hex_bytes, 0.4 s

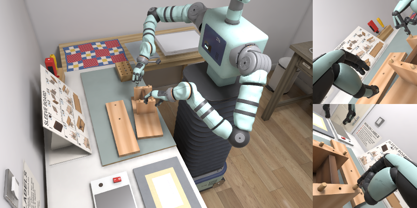R -63 860 1018, -8 94 -33, -48 -33 -81, 0, tips 18 37 68, 14 40 105, 5 36 63. L 18 825 839, -33 93 15, 93 35 -12, 36, tips 13 -15 105, 18 -64 106, 4 -64 105. Base. Camera 1867, 3 70 71, 100 -5 0

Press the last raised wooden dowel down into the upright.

7E97E3819800800800FFF8008008008008008008008008008008008008008008008C0800800800800800800800800800800800800
